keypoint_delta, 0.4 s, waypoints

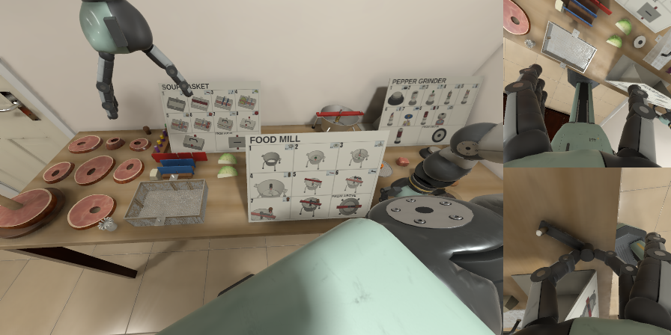R 463 538 262, 0 100 0, 3 0 -100, 16, tips 0 -18 144, 23 89 140, 0 16 146, -23 89 139. L -212 175 339, 0 100 0, 89 0 45, 126, tips 0 76 145, 23 -74 147, 0 -74 147, -23 -74 147. Base. Camera 570, 0 77 64, 100 0 0

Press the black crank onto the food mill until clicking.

R500476500501501486500501516t500525487i500496502m500462477r500491505 L500500500 B500500500
